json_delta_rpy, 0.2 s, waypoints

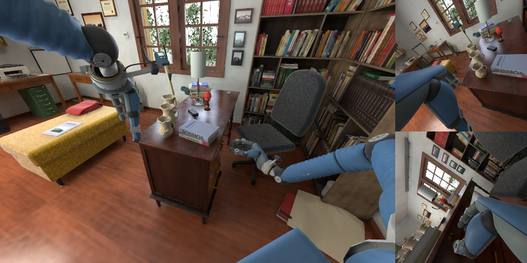R 718 -558 135, 68 73 0, 73 -68 1, 46, tips 27 39 198, 37 111 200, 7 111 199, -22 111 194. L 680 -5 440, 0 0 -100, -100 0 0, 154, tips 26 17 196, 37 -167 198, 7 -168 200, -22 -169 194. Camera 102 -40 731, 78 -33 -53, -38 -92 0

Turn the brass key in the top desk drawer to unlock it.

{"right": {"position": {"x": -0.5, "y": 4.6, "z": -2.4}, "rotation": {"roll": 0.3, "pitch": 0.0, "yaw": 0.0}, "thumb": {"thumb_x": 0.1, "thumb_y": -0.3, "thumb_z": 0.1}, "index": {"index_x": 0.0, "index_y": 0.2, "index_z": 0.0}, "middle": {"middle_x": 0.0, "middle_y": 0.6, "middle_z": 0.0}}, "left": {"position": {"x": 0.3, "y": 0.2, "z": 0.1}}}
